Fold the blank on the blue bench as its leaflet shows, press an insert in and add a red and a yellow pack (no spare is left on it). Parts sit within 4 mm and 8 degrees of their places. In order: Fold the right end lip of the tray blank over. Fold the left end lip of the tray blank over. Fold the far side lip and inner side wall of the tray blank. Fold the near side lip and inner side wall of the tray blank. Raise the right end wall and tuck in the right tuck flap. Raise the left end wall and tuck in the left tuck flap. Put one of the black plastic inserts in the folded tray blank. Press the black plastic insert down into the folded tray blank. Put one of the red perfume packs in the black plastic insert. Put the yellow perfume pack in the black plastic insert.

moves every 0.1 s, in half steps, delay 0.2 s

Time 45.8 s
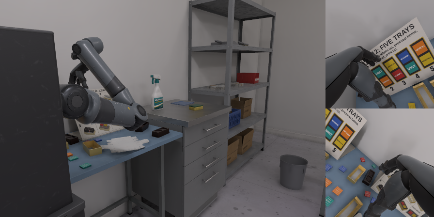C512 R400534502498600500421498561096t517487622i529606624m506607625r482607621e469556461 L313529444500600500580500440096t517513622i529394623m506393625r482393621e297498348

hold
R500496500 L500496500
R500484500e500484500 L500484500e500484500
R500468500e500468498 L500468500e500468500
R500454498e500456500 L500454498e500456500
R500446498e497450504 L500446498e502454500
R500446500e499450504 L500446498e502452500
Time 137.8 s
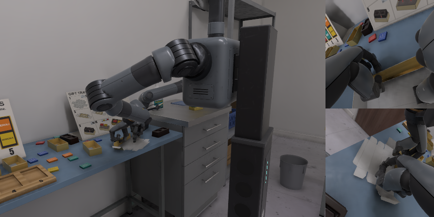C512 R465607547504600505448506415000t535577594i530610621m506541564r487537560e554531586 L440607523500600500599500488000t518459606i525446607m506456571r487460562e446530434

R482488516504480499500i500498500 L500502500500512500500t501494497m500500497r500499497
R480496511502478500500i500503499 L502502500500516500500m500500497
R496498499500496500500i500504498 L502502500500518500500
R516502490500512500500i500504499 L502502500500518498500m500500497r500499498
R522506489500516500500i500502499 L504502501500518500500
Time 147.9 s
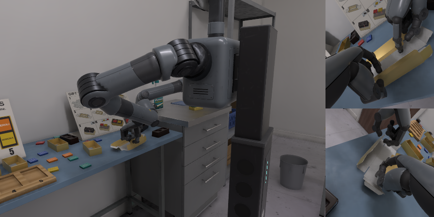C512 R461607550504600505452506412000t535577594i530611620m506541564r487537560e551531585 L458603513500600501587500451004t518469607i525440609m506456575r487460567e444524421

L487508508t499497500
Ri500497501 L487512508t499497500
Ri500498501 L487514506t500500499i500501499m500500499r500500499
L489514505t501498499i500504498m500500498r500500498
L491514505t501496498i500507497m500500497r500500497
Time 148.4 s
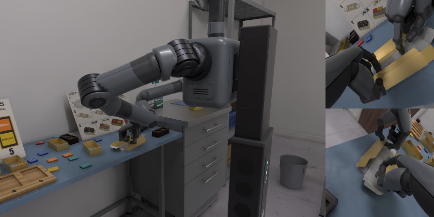C512 R461607550504600505452506412000t535577594i530610620m506541564r487537560e551531585 L455606514500600501587500451000t517466607i525443609m506456575r487460567e445525422

Ri500497502 L492516503t501495498m500500497r500500497
Ri500496502 L494514501t500496499i500504499m500500497r500500497
Ri500497502 L498512500t500498500m500500497r500500497
L500512498t500500501i500502500m500500497r500500497e499500506
L504510499i500501500
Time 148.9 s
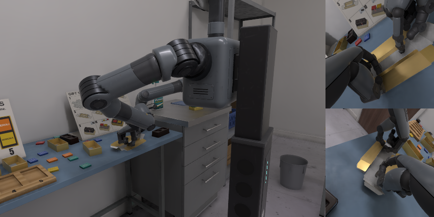C512 R461607550504600505452506412000t535577594i530610621m506541564r487537560e551531585 L454609515500600501587500451000t518463606i524448608m506456571r487460563e445526422

Ri500498501 L500506498501500504500m500500501r500500501
Ri500499500 L498502500505500509500t500500499i500501499m500500502r500500502
Lt500501500i500500499
Lt500499499i500501499
Ri500497501 L500500498501500504500t500501500i500500499
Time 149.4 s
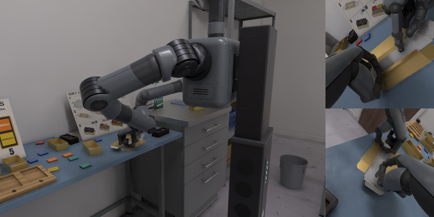C512 R461607550504600505452506412000t535577594i530611621m506541564r487537560e551531585 L454611515496600503587505451000t518463606i524448608m506456570r487460562e445527423

Ri500496501 L502498498503500506500t500502500i500498500
L505496497502500500500t499510501i501489500m500500501r500500501
L509496495499500494500t499516502i502481500m500500503r500500503
Ri500496502 L511500493495500491500t499518502i502478500
L509506495495500493500t500511501i501486501m500500503r500500503
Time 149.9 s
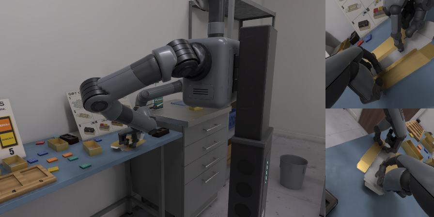C512 R461607549504600505452506412000t535577594i530611620m506541564r487537560e551531585 L454610514495600504587507451004t518469606i525441608m506456571r487460563e446528422

L504508499t500506500i500495501
Ri500496501 L500506500
L496504501
L492504503
Ri500496502 L489502505
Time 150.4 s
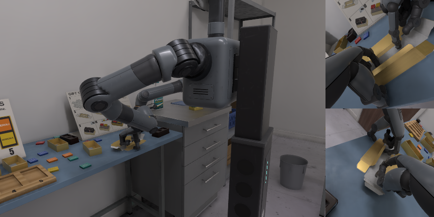C512 R461607549504600505452506412000t535577594i530610620m506541564r487537560e551531585 L456611513498600502587502451027t517483607i527424609m506456575r487460567e446528422

L487502506
Ri500495502 L489502505i500499500
L494502503
Li500498500
L495500503
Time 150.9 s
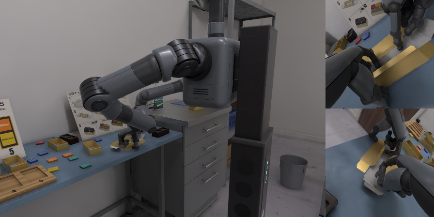C512 R461607549504600505452506413000t535577594i530610621m506541564r487537560e551531585 L455611514499600501587502451027t517484607i527425609m506456575r487460567e445528422

L496496501i500499501
L495490503500500500500t501499500
L495486503i500501500
L493486505
Ri500497501 L491486507
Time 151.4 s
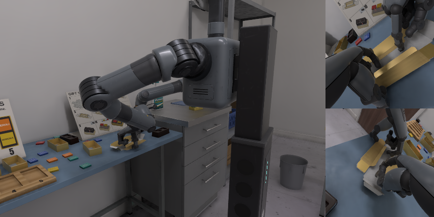C512 R461607549504600505452506413000t535577594i529609621m506541564r487537560e551531585 L454610514499600501587502451028t517484608i527423609m506456575r487460567e445527422

L489484509e493484505
L484484510t501498500
L482486512
L482488512
Ri500498500 L480490513
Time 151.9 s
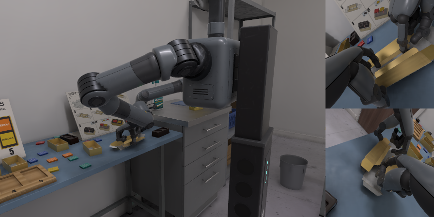C512 R461606550504600505452506413000t535577594i529609621m506541564r487537560e551531585 L452605516499600501587502451028t517484608i527424609m506456575r487460567e444524422

L478496513t501498499
Ri500499500 L482498512
Ri500498501 L500492502
Ri500497501 L515482494
Ri500498501 L513474494
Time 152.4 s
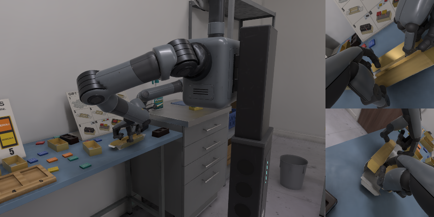C512 R461607550504600505451506413000t535577594i529609620m506541564r487537560e551531585 L447603518499600501587501451027t518483608i527424609m506456575r487460567e443522423

L505470497500500502500
L500472502505500511500t499500499e498492500
Ri500498501 L502482502511500520500t499501500e500500500
L505488507515500524500
Ri500499501 L507492509513500524500
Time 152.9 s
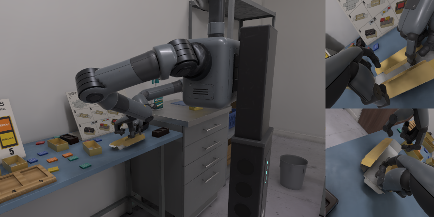C512 R461607550504600505452506412000t535577595i529609620m506541564r487537560e551531585 L449596517493600504587508451026t518482607i527424609m506456575r487460567e443520422

L505496507508500515500
hold
Lt500501500
Ri500499500 L498502502500500500500
hold
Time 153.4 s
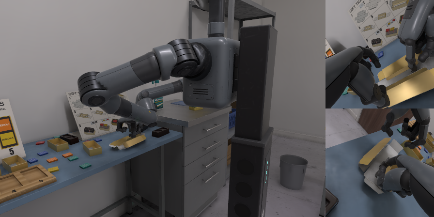C512 R461607550504600505452506412000t535577595i529610621m506541564r487537560e551531585 L450595519479597512585524453027t517483607i527424609m506456575r487460567e444523423

R500506500 L498502498t500503502i500497502
R500494500e495488503 L499508490495496493500t500509509i501491509
R498484502503502494500 L500516484494494487500t500512514i501489515
R491488507496506485500i500500501 L502520486495496489500t500511513
R484500512489512476500i500501500 L503522492497498495500
R482508514485514474500 L503524496i500497502
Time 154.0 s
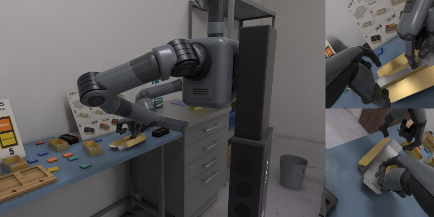C512 R461605550506600506452508413000t535577595i529609621m506541564r487537560e550529585 L450597517484598509587519454040t517491616i527415619m506456575r487460567e444523422

R482510514485512476500 L502526498498500498500
R489516509490506484500 L500526500t499501500
R498520502 L498524502t500501500
R502516498 L495516503502500502500
L493504505501500504500
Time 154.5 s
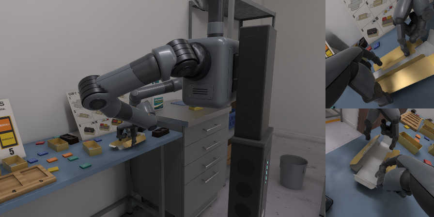C512 R458607552525597493445508417000t535577595i530611621m506541564r487537560e539531579 L451603516486599507588515454049t517498624i528409625m506456575r487460567e445526422

L491496505501500504500
Ri500497501 L491494505503500505500e497496504
L491488505505500507500e497494504
Ri500496501 L493486505507500511500t500498499i500502499e499500504
L495484505508500517500t500496500i500503500e501506504
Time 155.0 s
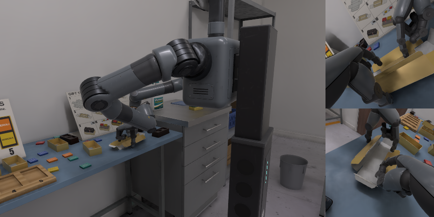C512 R458607552524597491445506416000t535577595i530612620m506541564r487537560e539532579 L449604517483598509587519455050t517499624i528409625m506456575r487460567e445527423

Ri500495502 L495488505509500519500t500490500i499509500m500500497r500500497e503510505
L495498505511500522500t500497496i500505493m500501500r500501500e507518507
L495510503513500524500t500494489i500506489m500500501r500500501
Ri499494502 L498516502513500524500t500494489i500504492
L498514502511498522500t500497499i500502501m500500499r500499499
